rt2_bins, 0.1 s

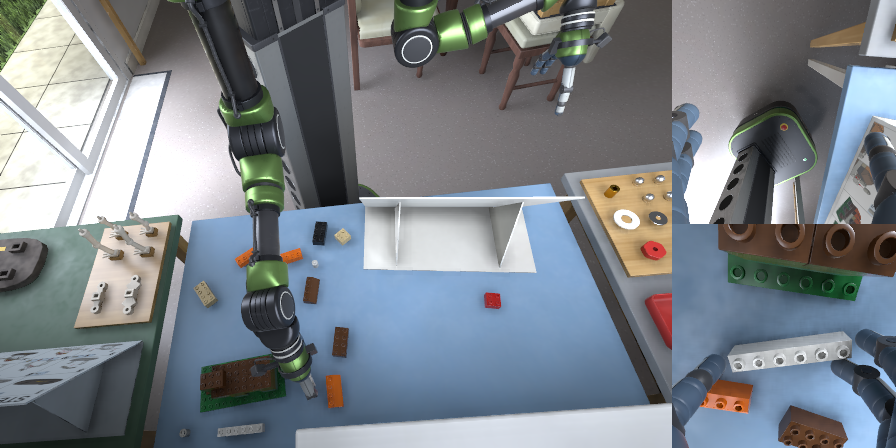R 436 -419 25, 0 0 -100, -97 25 0, 93, tips 0 -56 145, 12 63 146, -12 45 147. L 327 441 217, 0 0 -100, 82 -58 0, 126, tips 0 75 145, 12 -74 147, -12 -74 147. Base. Camera 634 -374 863, -46 24 -86, 60 79 -10

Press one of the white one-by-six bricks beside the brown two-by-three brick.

0 128 128 128 128 128 128 13 128 128 128 128 127 128 128 128 128 128 128 128 128 128 128 0 128 128 128 128 128 128 128 128 128 128 128 128
